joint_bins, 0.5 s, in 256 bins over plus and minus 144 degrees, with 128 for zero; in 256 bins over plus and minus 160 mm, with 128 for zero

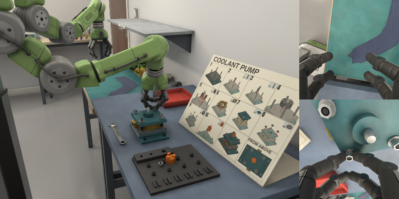R joints -14 5 25 76 160 121 -17, 511 4 92, 4 38 -93, -100 10 0, 7, tips 18 -11 145, 18 12 146, -18 5 143, -18 -6 143. L joints 59 -10 64 60 118 151 -99, 296 561 170, 0 0 -100, 92 39 0, 55, tips 19 35 146, 18 -36 146, -18 -35 147, -18 35 146. Torso joints 843. Base. Camera 369 -899 481, 13 92 -38, 99 -14 -1

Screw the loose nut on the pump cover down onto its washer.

123 122 126 138 123 116 173 0 128 127 129 128 130 130 128 130 129 128 126 130 128 128 128 128 128 128 128 111 128 128 128 128 128 128 128 128 128 128 128 128 128 128 128 128
